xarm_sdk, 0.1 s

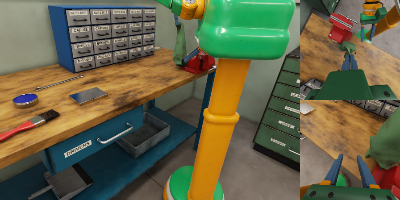R 221 129 992, 13 69 -71, 98 -21 -3, 42. L 337 186 1171, -7 -30 -95, -98 20 0, 2. Camera -830 360 1293, 88 -3 -48, -1 -100 4
right.set_servo_cartesian([220.6, 129.0, 992.2, -178.0, -44.4, 76.3])
right.set_gripper_position(446)
left.set_servo_cartesian([336.8, 185.6, 1170.7, 179.8, -18.0, -101.6])
left.set_gripper_position(25)

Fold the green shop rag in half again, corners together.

right.set_servo_cartesian([220.4, 128.6, 988.1, -178.0, -44.4, 76.3])
left.set_servo_cartesian([319.4, 186.5, 1150.4, 179.7, -18.9, -102.0])
left.set_gripper_position(19)
